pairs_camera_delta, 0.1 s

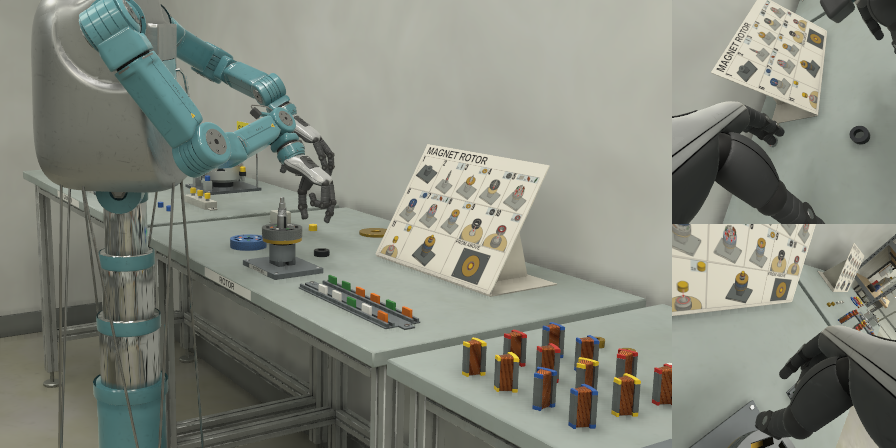R -45 -20 2217, -1 98 19, 81 12 -58, 30, tips 15 16 125, 15 77 126, 6 43 73. L -77 -136 2455, -1 98 20, -95 -7 31, 96, tips 15 12 123, 22 -105 124, 4 -106 126. Base. Camera 551, 1 -98 -20

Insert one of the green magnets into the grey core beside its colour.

R: position x=+27 y=+31 z=-51 rotation rx=+0.4 ry=+9.3 rz=+1.9 grip=-1 thumb thumb_x=+0 thumb_y=+1 thumb_z=+0 index index_x=+0 index_y=+0 index_z=+0 middle middle_x=+0 middle_y=+0 middle_z=+1 | L: position x=-1 y=+0 z=+0 rotation rx=+0.1 ry=-0.1 rz=+0.0 thumb thumb_x=+0 thumb_y=+0 thumb_z=+0 index index_x=+0 index_y=+0 index_z=+0 middle middle_x=+0 middle_y=+1 middle_z=+0 | base forward=+0 left=+0 turn_left=+0.0
